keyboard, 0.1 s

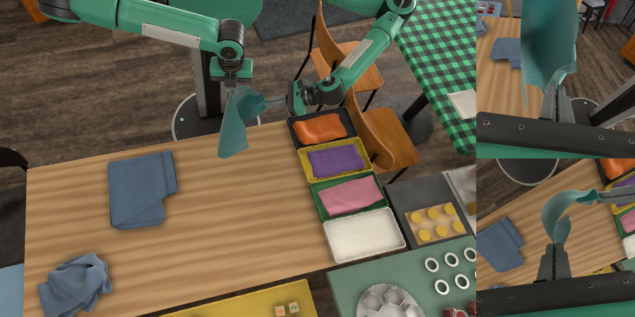R 10 795 578, 5 100 3, 100 -5 -7, 2. L 137 922 617, -87 48 7, 7 -1 100, 2. Base. Camera 1293, 3 91 41, 100 -3 0

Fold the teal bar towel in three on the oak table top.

R> a2 f2 w1 e3 l1 L> d2 r4 w2 q1 l2
